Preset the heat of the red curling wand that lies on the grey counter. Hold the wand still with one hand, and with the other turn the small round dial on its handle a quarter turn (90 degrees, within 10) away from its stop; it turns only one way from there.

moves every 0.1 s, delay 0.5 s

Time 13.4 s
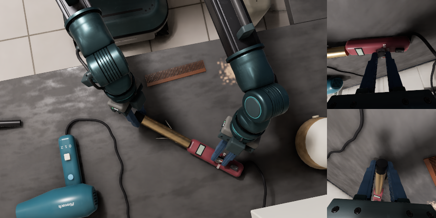C584 R487722269519592466543523587024e463664312 L535718241476586454588500453017e541664294

L499499501500514500500
L500499501500510500500
hold
L500499501500501500517
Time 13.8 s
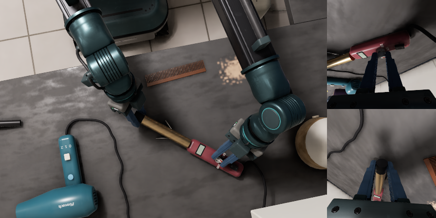C584 R487722269519592466544523587024e463664312 L535718241463585463570500429017e548664289

hold
hold
hold
hold
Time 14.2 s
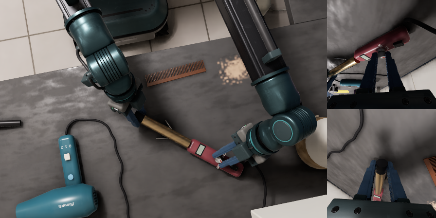C584 R487722269519592466544523587024e463664312 L535718242456585472553500415017e552664283

hold
R500498501500500499523 L499498500500500500500
hold
hold
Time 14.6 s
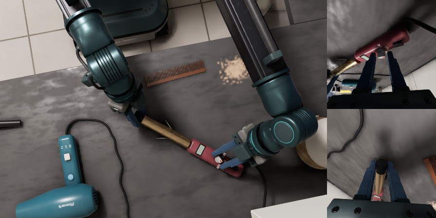C584 R487722269519592466543523587024e463664312 L535718242456586473553500415032e552664283

hold
hold
hold
hold
hold
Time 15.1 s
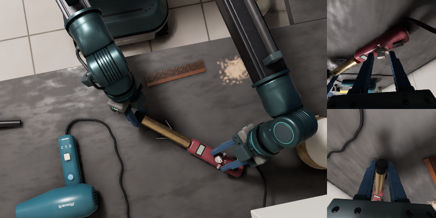C584 R487722269519592466544523587024e463664312 L535718241456586473553500415034e552664283

hold
R499498501
R499494501e500496500 L499494501e500496500
R499486501e500488499 L499486501e500488500
R499477501e500481500 L499477501e501481500
R499471501e499477502 L500471501e502477501
R500468500e498477503 L500468501e504477502
